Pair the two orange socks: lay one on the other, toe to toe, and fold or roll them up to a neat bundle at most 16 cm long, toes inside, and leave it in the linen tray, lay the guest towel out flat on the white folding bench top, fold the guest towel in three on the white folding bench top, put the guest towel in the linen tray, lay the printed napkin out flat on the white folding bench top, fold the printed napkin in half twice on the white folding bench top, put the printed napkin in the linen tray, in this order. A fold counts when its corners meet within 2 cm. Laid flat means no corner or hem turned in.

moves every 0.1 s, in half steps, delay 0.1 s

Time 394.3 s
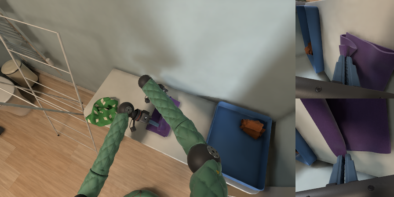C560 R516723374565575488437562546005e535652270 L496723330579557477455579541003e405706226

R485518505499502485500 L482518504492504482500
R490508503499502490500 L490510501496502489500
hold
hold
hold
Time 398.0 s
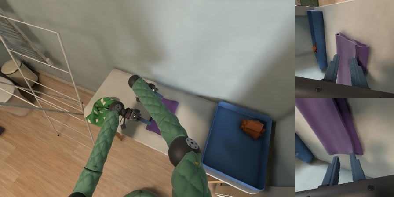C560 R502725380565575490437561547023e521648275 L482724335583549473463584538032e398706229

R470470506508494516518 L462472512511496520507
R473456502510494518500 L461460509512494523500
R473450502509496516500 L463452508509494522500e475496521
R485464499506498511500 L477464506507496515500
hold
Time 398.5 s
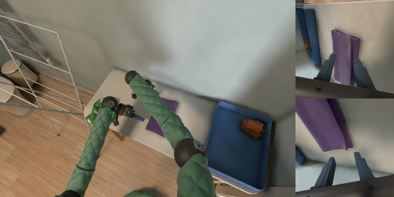C560 R494716382554584499427548548041e528650273 L472715338574564481447574543040e391705232

R499498498 L499498498
hold
hold
hold
R503494495 L503496495
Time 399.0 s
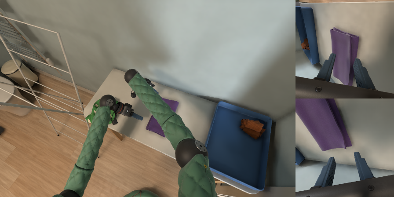C560 R494715382554584499427548548041e528650273 L471714338574565481447573543040e390705232

L504496494
hold
hold
hold
R508498491498488507504 L492488494504502505504
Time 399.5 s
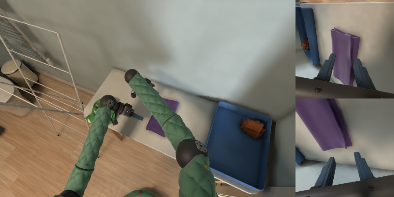C560 R494715382554584499427548548041e528650273 L472714338574565481447573543040e391705231

R514498485498476513508 L483480493509506508500
R520498479499470515500 L477476493512508511500
R516496478499470515505 L477478495512506511500
R515498480497470516500e550508479 L477480495509506510500
R513500481497470516504 L475482495509506510500
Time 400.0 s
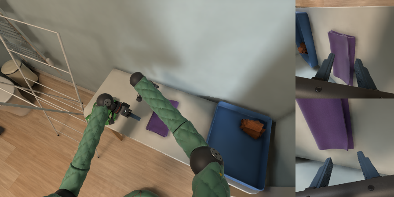C560 R497715377541591509411538527054e544654266 L466709337567573484443564552044e383704233

R513500481499472515500 L475484494510506511500
R512500479499472515505 L476484491510508511505
R512496479497470516500 L478482490510508511500
R510494480497470516504 L482484489509506510503
R508496480499472515500 L482484491511506509500
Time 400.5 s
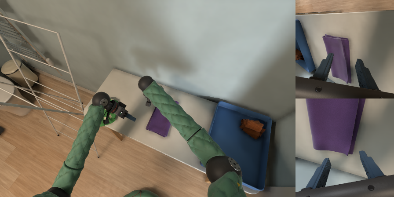C560 R500715373525596516403525500067e557657258 L460706336558580487441553561049e375702235

R508498480499472515505 L482484491512506511500
R506498479497470516500e532498483 L484484489510506511500e485494513
R504498480497470516504 L484488489509506510500
R506498479497472516500 L486488488509508510500
R503500478497472518505 L487490485510508511503
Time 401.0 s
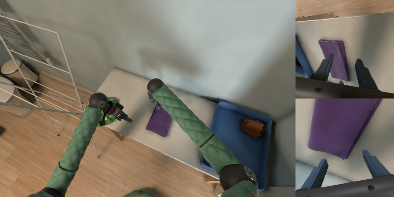C560 R502716368506598518404511473076e568658252 L455703333550586492441541569047e368700236

R504498480499470517500 L487490485510506511500
R502496480499470515503 L489492487512506511505
R503498478499470509500 L491492486512508511500
R503500476499468503503 L489490487514508512500
R503504476500468500500 L491492486517508513500
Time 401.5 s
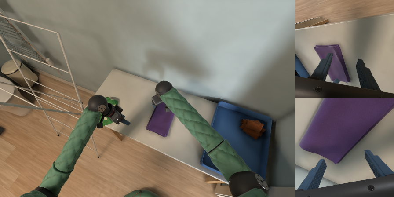C560 R502716363491598516415501447087e575659247 L452701330540592499442526577052e361698237

R503508476500468500504 L491494486517510513503
R502510474500468500500 L491494484517510513500
R501510472500468500503e514490498 L489492485517510513500
R501512472500468500500 L489492485516508516500
R502512474500468500503 L491492486516508516504
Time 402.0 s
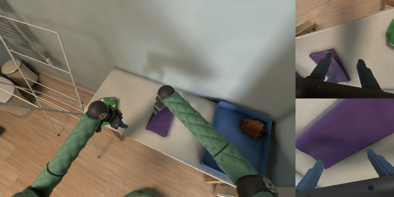C560 R503719356487598513435502424094e580657244 L449700327528595511447506584055e352694237

R501516477500468500500 L491492486517510513500
R502514480501468502504 L491492484517510513500e482492508
R499516485500468500500 L491494484517510513500
R498518488500470500500 L492496484517510513500
R498518492500482500500 L492496484517510513500
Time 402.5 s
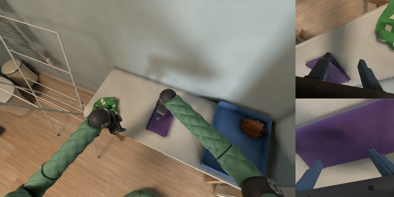C560 R503725352484598509460502408101e582656244 L447699324517596524455486588059e345691238

R499518496 L494496483518512511504
R499522498 L498496482518512511500
R501526497500500500500 L501496479521512512500
R501528497 L505496477521512512497
R501526497 L505498477518512511500
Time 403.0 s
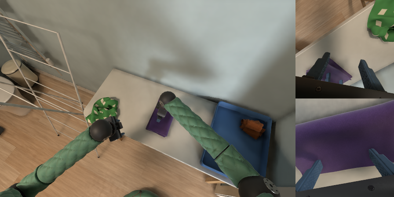C560 R502732352484598508462501408101e580658243 L446699319510592539467466588063e337687238

R503516497 L504498486510508505500
hold
hold
L501498497
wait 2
R503498495500510500500 L503500495504502501500
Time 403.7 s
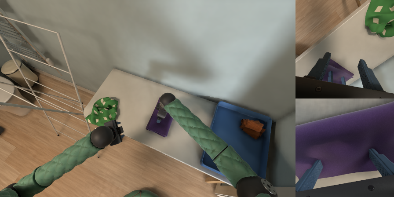C560 R502734352484598508462501408101e579659243 L447699317510590542471462588060e335686238

R504498492500520500500 L503504491507504502500
R506498492500524500500 L503506489509506501500
R505500490500524500500 L501504491509506501500
R507500489500524500500 L501504491509504501500
R506498487500524500500 L501506491509504501500
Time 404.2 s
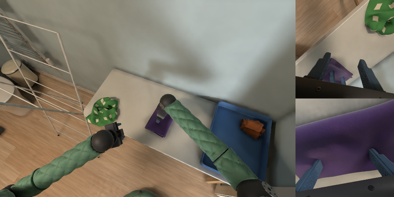C560 R503734351485598511446501416101e579661239 L447700316510587548475456586060e332685236

R506498487500524500500e500506494 L501506491506504500500
R504498488500526500500 L501506491506506500500
R505498490500524500500 L503506491509506501500
R504498488500524500500 L501506491509504501500
R506498487500524500500 L501506491509504501500
